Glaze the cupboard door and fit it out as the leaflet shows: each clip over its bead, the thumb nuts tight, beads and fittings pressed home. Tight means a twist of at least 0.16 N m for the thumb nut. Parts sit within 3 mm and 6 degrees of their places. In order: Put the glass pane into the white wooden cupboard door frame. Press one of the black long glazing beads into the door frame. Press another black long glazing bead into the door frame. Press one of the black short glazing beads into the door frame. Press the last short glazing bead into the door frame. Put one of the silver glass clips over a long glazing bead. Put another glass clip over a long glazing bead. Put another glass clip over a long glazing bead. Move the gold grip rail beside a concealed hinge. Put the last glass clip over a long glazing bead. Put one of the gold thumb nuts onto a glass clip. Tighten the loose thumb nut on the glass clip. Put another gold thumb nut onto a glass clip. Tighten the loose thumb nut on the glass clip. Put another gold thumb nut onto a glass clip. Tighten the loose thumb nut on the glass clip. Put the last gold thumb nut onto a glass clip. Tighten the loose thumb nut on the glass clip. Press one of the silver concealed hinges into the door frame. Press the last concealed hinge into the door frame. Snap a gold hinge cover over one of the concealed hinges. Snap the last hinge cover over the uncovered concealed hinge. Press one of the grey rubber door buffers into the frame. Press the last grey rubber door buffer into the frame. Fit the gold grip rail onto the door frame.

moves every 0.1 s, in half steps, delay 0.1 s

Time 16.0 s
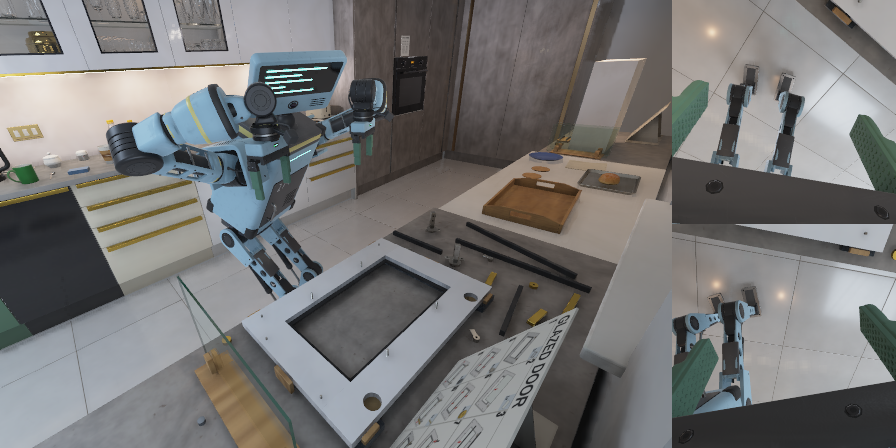C527 R457569435500600500458500409110e384537426 L522575512500600500458500409110e540543583

hold
B502499496
B506496486
B512492471
B518489457
B523485446
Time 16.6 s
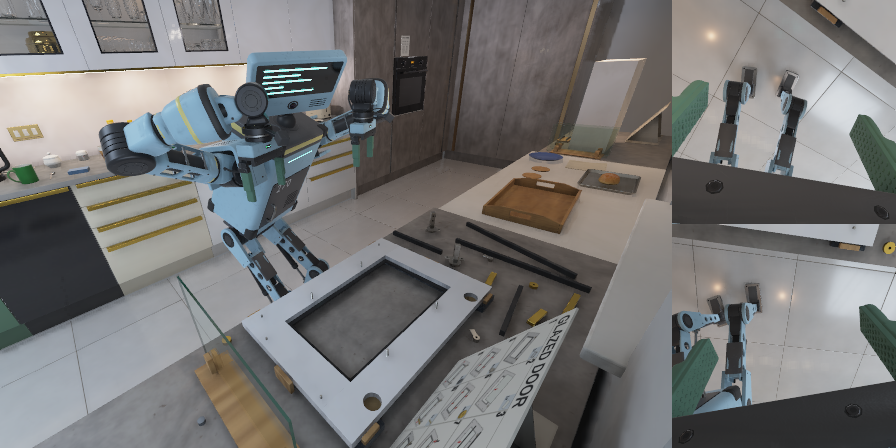C527 R452569431500600500453500412110e380537425 L521574503500600500453500412110e542543576

B526482437
B528481431
B530480426
B530479425
B529480428
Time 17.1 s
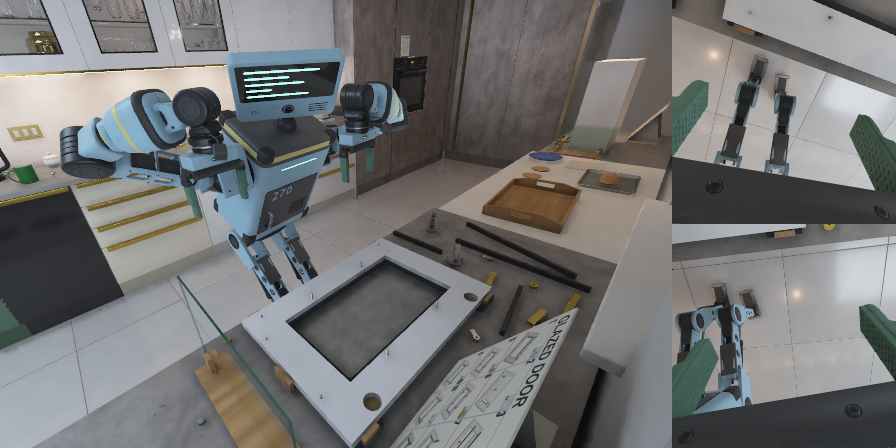C527 R427569412500600500432500426110e357537424 L512574465500600500432500426110e551543533

B526482435
B523484444
B519487454
B514491466
B508495480
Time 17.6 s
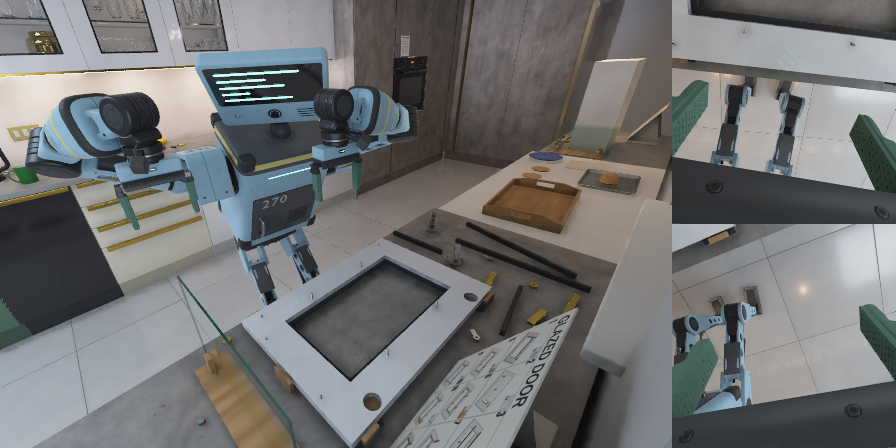C527 R403569400500600500418500443110e336537429 L497575434500600500418500443110e549543490

hold
hold
hold
hold
hold
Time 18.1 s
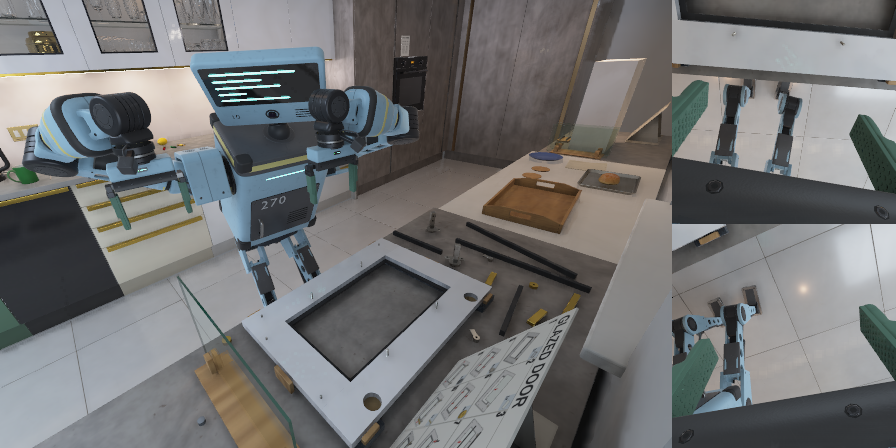C527 R400569400500600500417500444110e333537430 L495574432500600500417500444110e548543484

hold
hold
L505500480494502498500e494488502
L509500453486504495500e486476501
L513498431479506493500e481482493
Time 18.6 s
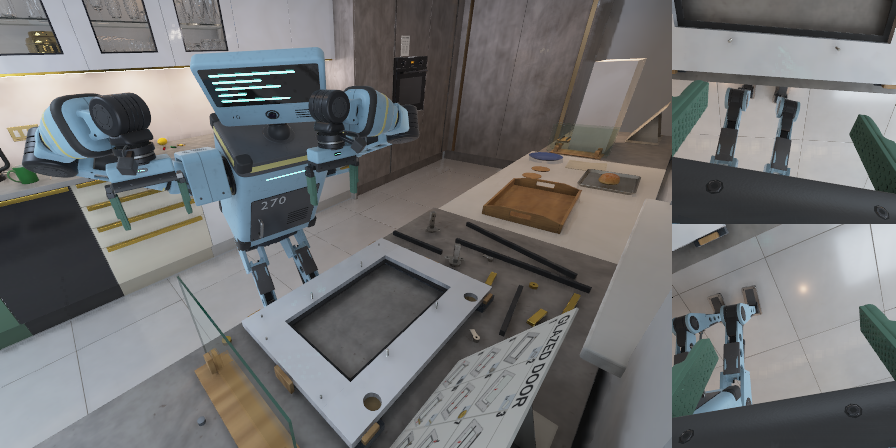C527 R400569400500600500417500444110e333537430 L496575429501600497416499445110e547542484

L514496417477508492500e477492486
L516498411475508490500
L518496411473508490500
L516496411473510492500
L516496409473510492500
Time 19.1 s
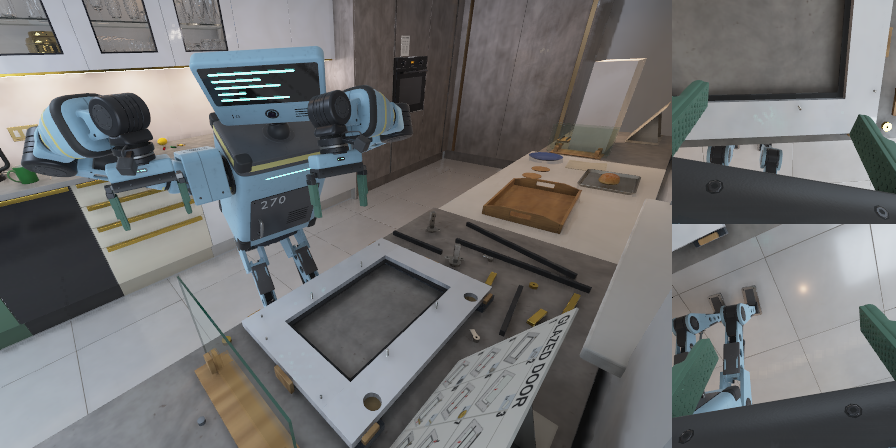C527 R400569400500600500417500444110e332536430 L500574406508597475412495452110e541540480

L517496407473508490500
L518498411473508490500
L513500431477506494500
L509500455486504495500
L502498478492502497500
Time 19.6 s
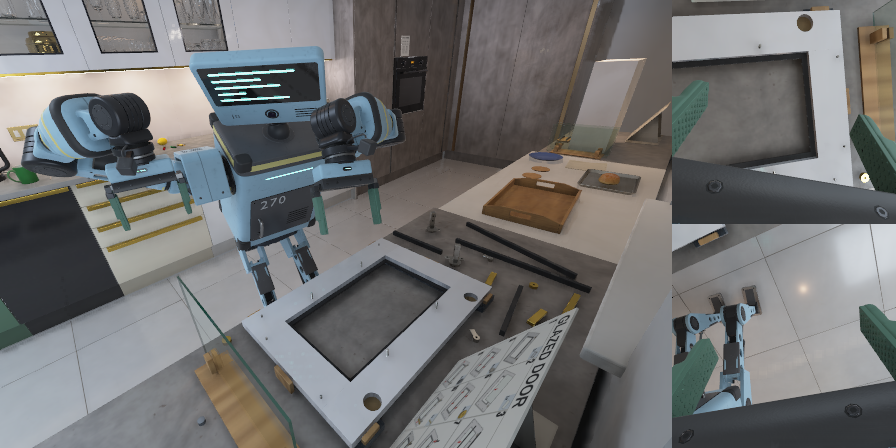C527 R400569400500600500417500444110e332536430 L504573385512588455409492459110e535542475

hold
hold
hold
L512506523504500502500
L523510548508502503500
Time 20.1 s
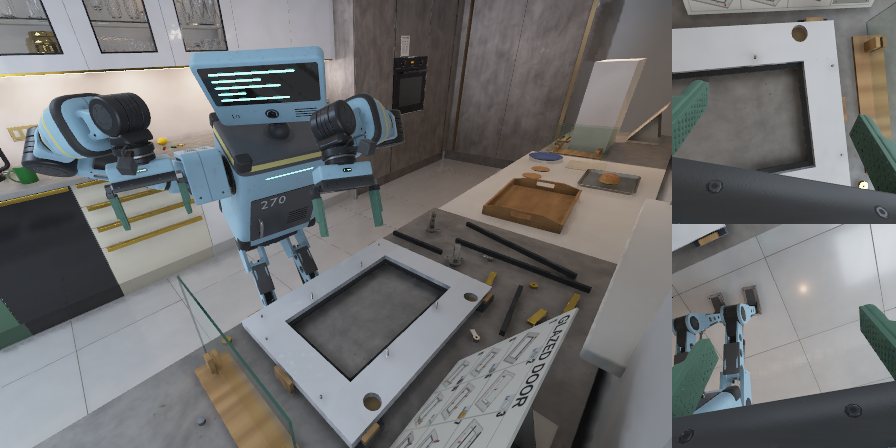C527 R400569400500600500417500444110e332536430 L504573384513587453409492460110e534543474

L535512572510502503500
L540512585514502503500
L542514589516500503500
L543516591516500505500
L545520593516502505500
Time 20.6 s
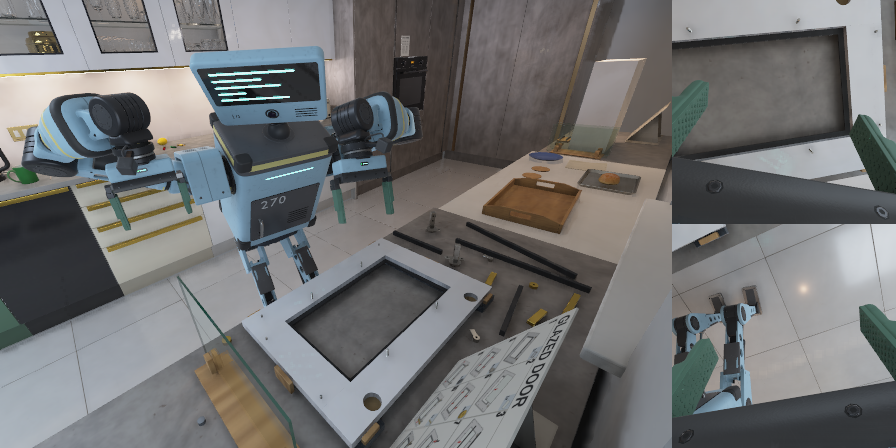C527 R400569400500600500417500444110e332536430 L514576404510592463408494460110e550543485

L547520593516502505500e559506562
L545518593516500503500
L541516591516500503500
L537518592516502505500
L537518592516502505500
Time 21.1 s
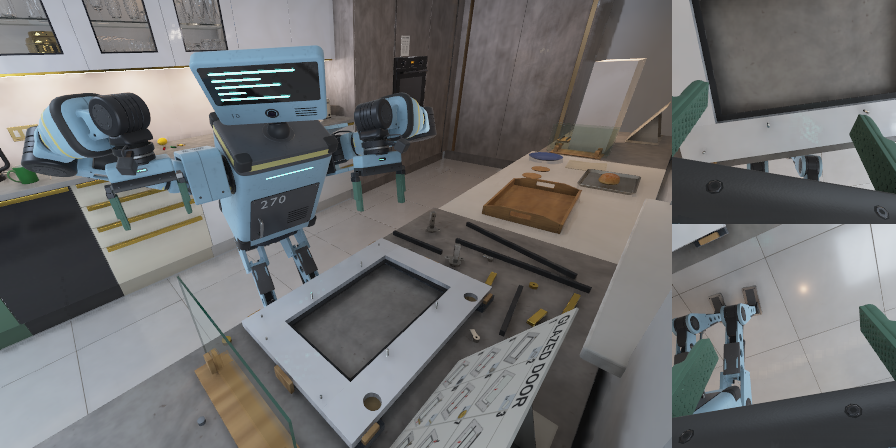C527 R400569400500600500417500444110e332536430 L526581429506597476408496461110e565546502

L539518592516500505500
L541516591516500503500
L543514591516502503500e529512572
L543514593518502505500e525512576
L545514591516502505500e523518577
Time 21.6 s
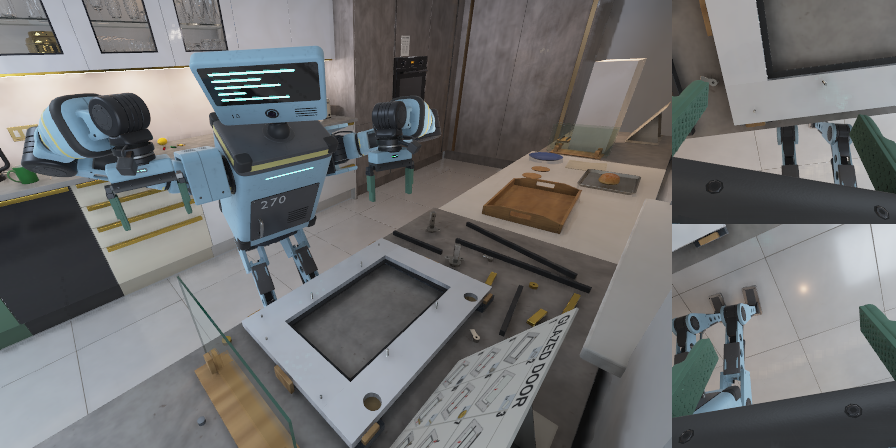C527 R400569400500600500417500444110e332536430 L536586454503599489408498462110e575550520

L544514585516502503500e519520571
L535510566512500503500
L523510542508500501500
L512504521
hold
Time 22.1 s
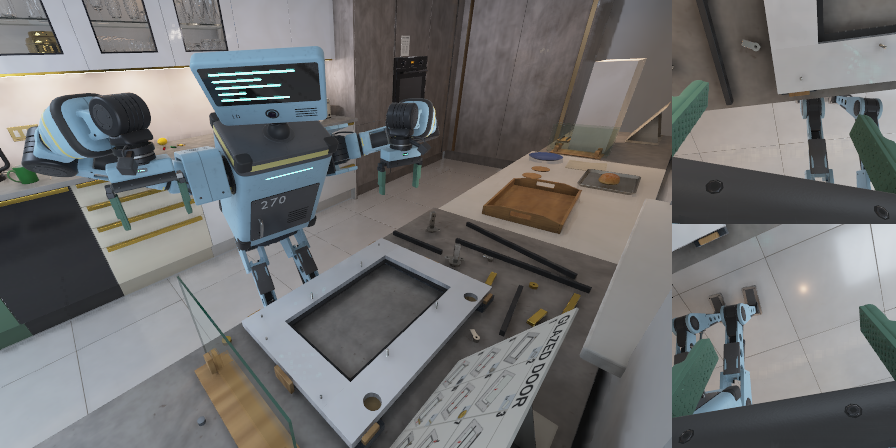C527 R400569400500600500417500444110e332536430 L545588472500600499407500462110e580555537

L500500500502500500500
hold
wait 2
R498500498
R494500496500502498500
R492500495500504496500
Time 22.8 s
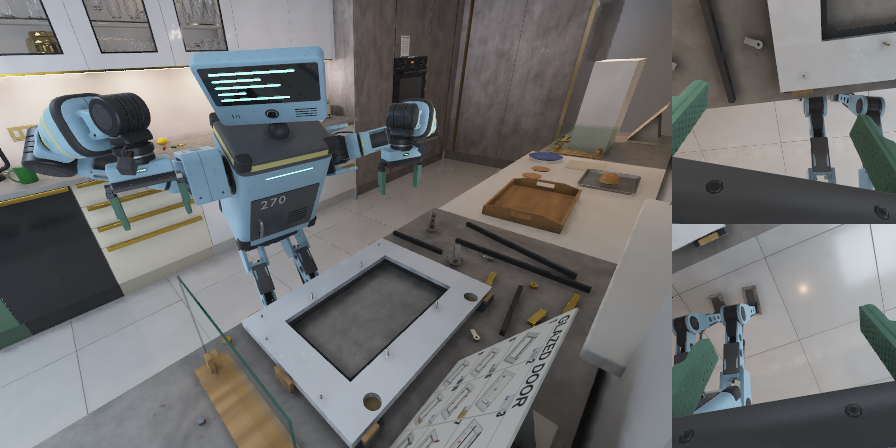C527 R400569400500600500417500444110e332537430 L545589472500600500407500462110e580555538

R489502493500504496500e490512507
R487502491502504494500e489510509
R485502491502506494500e486516507
R485502489501506492500e486520505
R483506487501506492500e484526505
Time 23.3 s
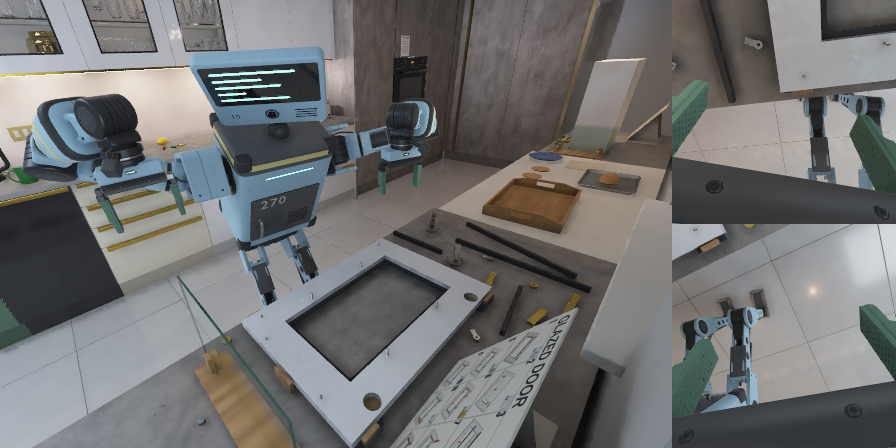C527 R397569398505600500415504448110e330540431 L546588472500600500407500462110e580555537

R483506485501506490500e484528505
R483508485501506490500e484530503
R483510485501506490500e486532501
R485512483501506490500e488536499
R487514483503504490500e490538497
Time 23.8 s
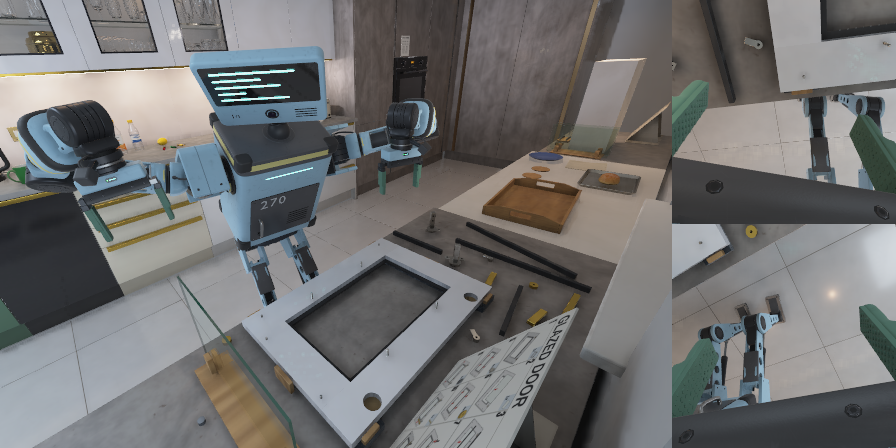C527 R392571394514599501413513453110e325548432 L545588472500600500407500462110e580555538

R491514483503504488500e492538495
R495514480503502488500e495540490
R499518480503500488500e499540488
R503518480503500490500e503540484
R509516479503500490500e507538479
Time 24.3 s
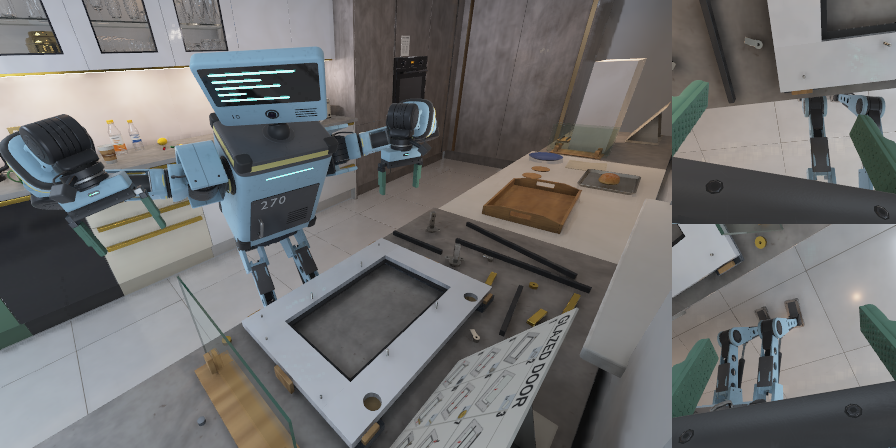C527 R390576389526597504414525456110e324559430 L545589472500600500407500462110e580555537

R515516479503498490500e510536475
R519516479501494492500e514534473
R523514478502494494500e518530471
R527512478500494494500e522524468
R531508480500492496500e524518468 Le498498500
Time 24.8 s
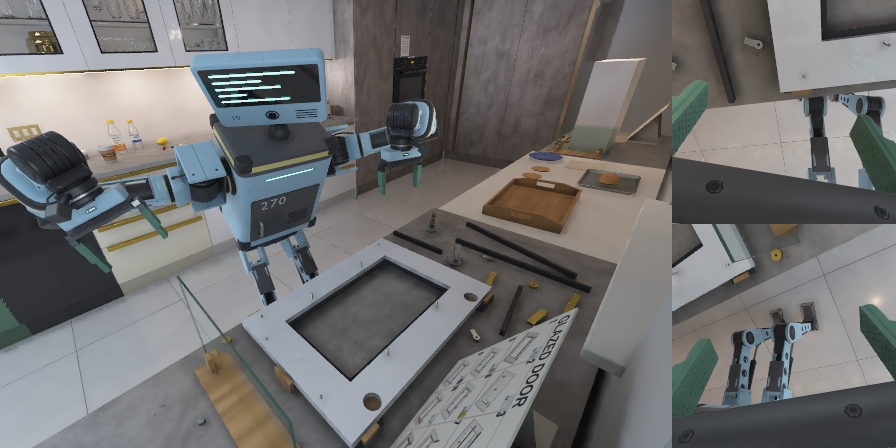C527 R394580383533594507418533454110e327569423 L545588472500600500407500462110e580556537

R535504481500490498500e528512466 Le498500500
R539500479498490498500e530504466 Le498500500
R539498481496490500500e530502466
R537492483494490502500e532494468 Le498498500
R537490485494492504500e532486470
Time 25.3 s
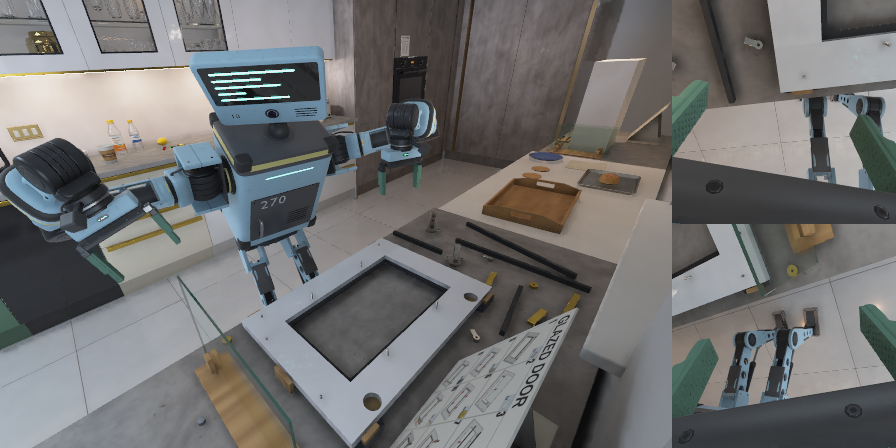C527 R404581378535593509423534447110e335571414 L545589472500600500407500462110e580555537

R537488485492492505500e532482474 Le498496502
R535486485492492507500e532478476
R531482486490492507500e531476478 Le500504500
R529480488490494507500e529470482 L500498500
R525480490491494509500e527472484
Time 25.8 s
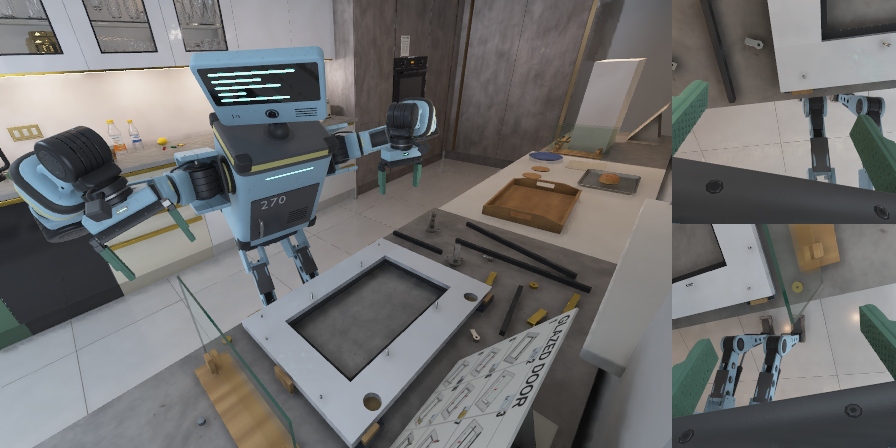C527 R413577374529596505426526438110e344566407 L546588472500600500407500462110e579554538

R523476488491496509500e525466486 Le500502500
R519480489491496509500e523468490
R515478491489498509500e522470492
R514474493489498509500e520468495
R510478493491498509500e516470497
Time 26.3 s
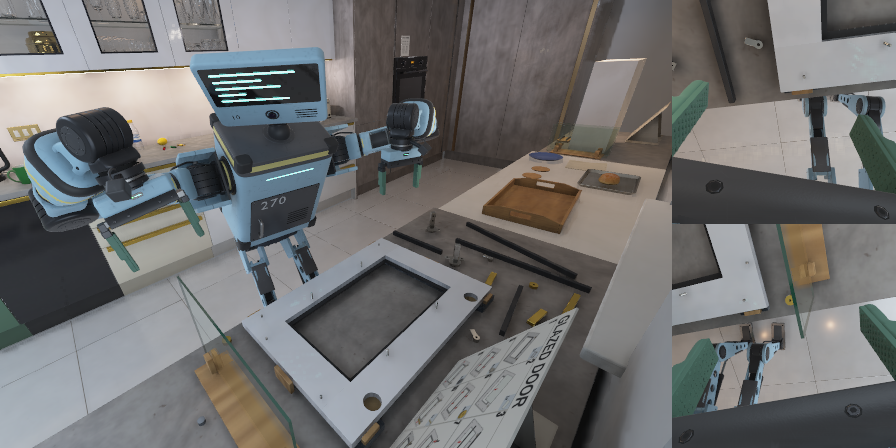C527 R419571371521598497427514434110e350558404 L546588472500600500407500462110e580555538

R508480493493500509500e514470499
R506482494492500507500e510474501
R506484494492500507500e510478501
R504486496494500504500e508482501
R502488496496500504500e506486502
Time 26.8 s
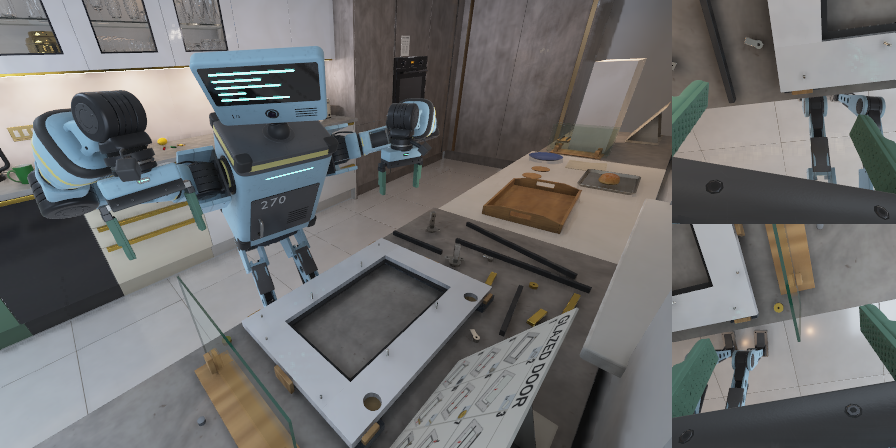C527 R421566369514599490426504432110e354551404 L546589472500600500407500462110e580555538

R500490498496500502500e504490502
R500494498e502494502
hold
hold
hold
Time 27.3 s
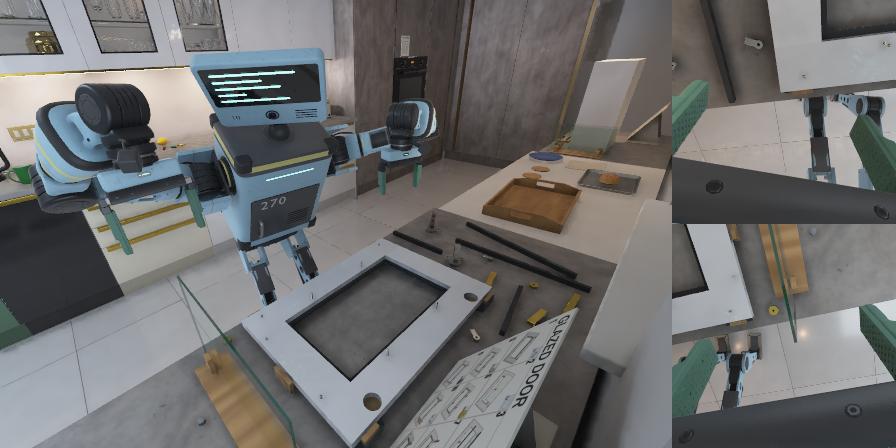C527 R421564369512598487426500432110e355548404 L546588472500600500407500462110e580555538

R513512487502500502460
R526526472504500506460
R537538457507502508460
R544544449507502508500
R548548446506500506500
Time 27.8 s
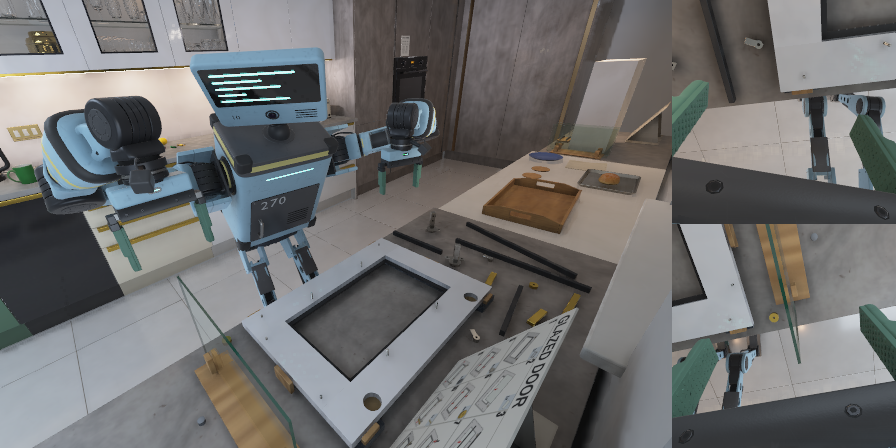C527 R427570362508599491426500433110e361548401 L546588472500600500407500462110e580555538

R548548444506500506460
R550548444507500508460e573500479
R548550446507500508460e577502481
R541558455506500506467e565512483
R530570466504500504500
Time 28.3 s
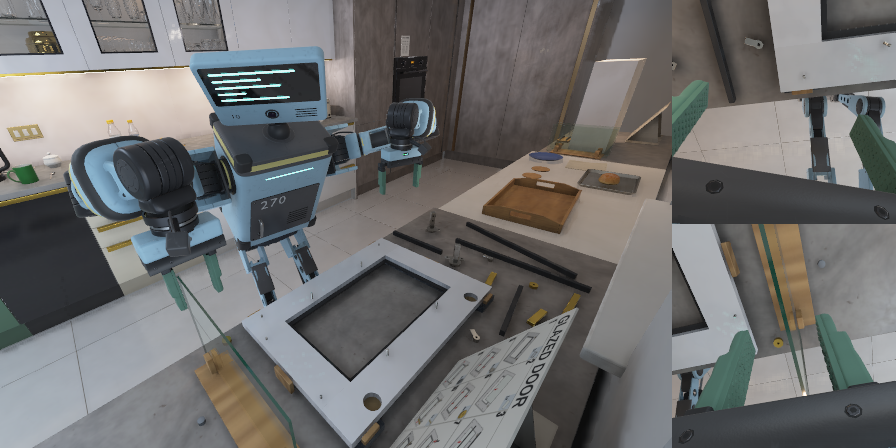C527 R440583348502600499426500433041e380549395 L546589472500600500407500462110e580555538

R520578477
R511580485
R507564491
R506544496500500500500
R502520498
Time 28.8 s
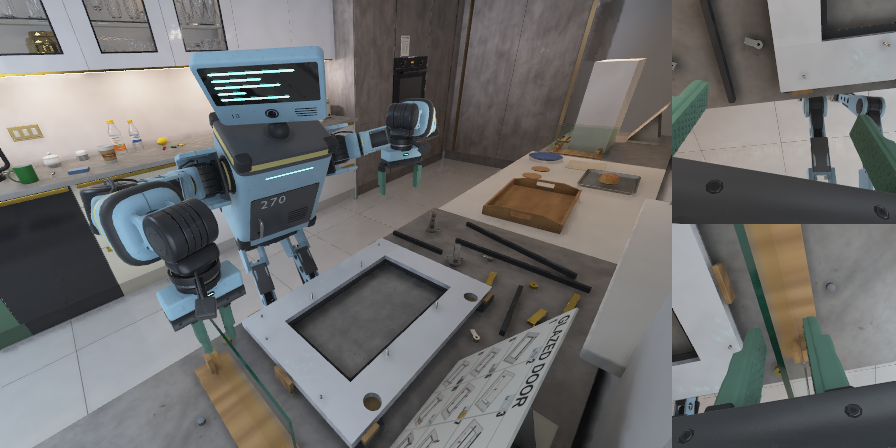C527 R445602343500600500426500433030e386557392 L545589472500600500407500462110e580554538

R500506500
hold
hold
R500500500500500500470
hold
R502500502
